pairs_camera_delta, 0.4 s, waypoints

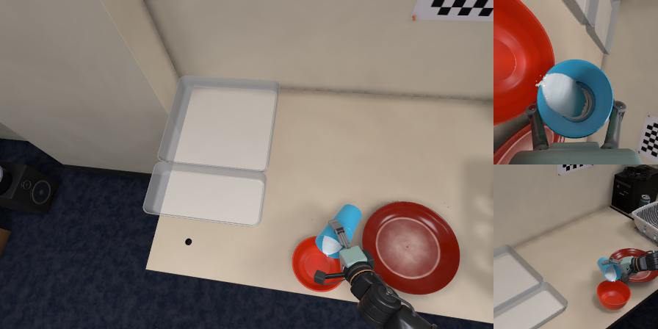R 241 191 921, -20 -50 84, -21 -82 -54, 73. Base. Camera 1069, -11 -41 -91

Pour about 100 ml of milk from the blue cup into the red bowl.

position x=-1 y=+1 z=-2 rotation rx=+3.1 ry=+1.8 rz=-1.1 grip=-19 | base forward=+0 left=+0 turn_left=+0.0
